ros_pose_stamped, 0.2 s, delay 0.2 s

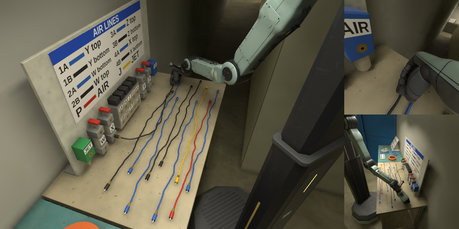R 726 42 -2, 18 36 -92, 89 -46 -1, 0, tips 23 46 128, 25 66 129, 8 53 88, -13 49 78. Base. Camera -316 602 762, 66 -36 -66, -48 -88 0
pose: {position: {x: 0.7261, y: 0.0421, z: -0.0023}, orientation: {x: -0.836, y: -0.509, z: -0.173, w: 0.111}}
gripper: {position: 0.0000}
thumb: {thumb_x: 0.0230, thumb_y: 0.0457, thumb_z: 0.1276}
index: {index_x: 0.0250, index_y: 0.0656, index_z: 0.1289}
middle: {middle_x: 0.0082, middle_y: 0.0526, middle_z: 0.0877}
ring: {ring_x: -0.0135, ring_y: 0.0487, ring_z: 0.0780}
base: {forward: 0.0000, left: 0.0000, turn_left: 0.000}

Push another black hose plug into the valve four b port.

pose: {position: {x: 0.7145, y: 0.0230, z: -0.0044}, orientation: {x: -0.837, y: -0.508, z: -0.172, w: 0.112}}
thumb: {thumb_x: 0.0217, thumb_y: 0.0448, thumb_z: 0.1296}
index: {index_x: 0.0238, index_y: 0.0683, index_z: 0.1313}
middle: {middle_x: 0.0072, middle_y: 0.0525, middle_z: 0.0907}
ring: {ring_x: -0.0134, ring_y: 0.0482, ring_z: 0.0804}
base: {forward: 0.0002, left: 0.0000, turn_left: 0.000}
